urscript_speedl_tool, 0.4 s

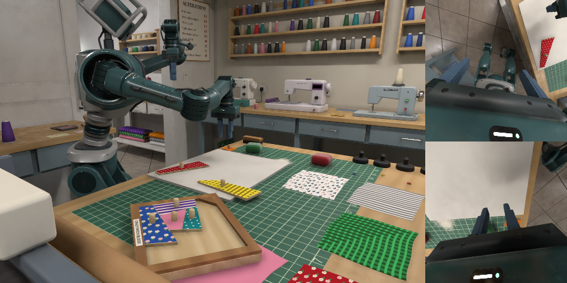R 51 261 1186, 0 100 0, -88 0 48, 33. L -175 30 1327, 0 100 0, 19 0 -98, 110. Base. Camera 1201, 0 24 97, 100 1 0

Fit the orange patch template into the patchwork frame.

speedl(in_tool([-0.226, 0.075, 0.032, 0.00, 0.01, 0.10]), a=5) # right
rq_move(179) # right
speedl(in_tool([0.000, 0.000, 0.000, 0.00, 0.00, 0.00]), a=5) # left
rq_move(0) # left
set_base([0.000, 0.000, 0.000])
